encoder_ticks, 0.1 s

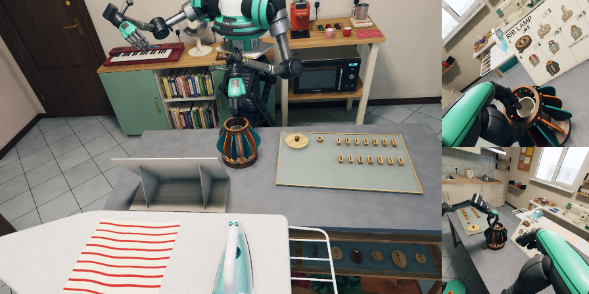R joints 60 40 -23 78 106 -103 -22, 469 -208 1266, -34 34 -88, 42 89 18, 96, tips 15 -12 123, 21 106 124, 4 106 125, -13 107 122, -28 104 102. L joints 4 27 -12 126 -4 -99 54, 427 276 1021, 4 2 -100, -78 -62 -4, 27, tips 15 -26 124, 24 -68 125, 7 -68 126, -10 -40 66, -22 -39 60. Torso joints 405. Base. Camera 1289 1050 1764, -53 -56 -63, -64 76 -13
2733,2506,1791,2937,3252,872,1795,96,15,-12,123,21,106,124,4,106,125,-13,107,122,-28,104,102,2094,2352,1915,3482,1997,921,2667,27,15,-26,124,24,-68,125,7,-68,126,-10,-40,66,-22,-39,60,405,0,0,2048

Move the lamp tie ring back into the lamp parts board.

2733,2506,1791,2937,3252,872,1795,96,15,-12,123,21,106,124,4,106,125,-13,107,122,-28,104,102,2019,2384,1914,3493,1973,1034,2675,27,14,-26,125,24,-68,125,7,-68,125,-10,-40,66,-21,-39,59,405,0,0,2048
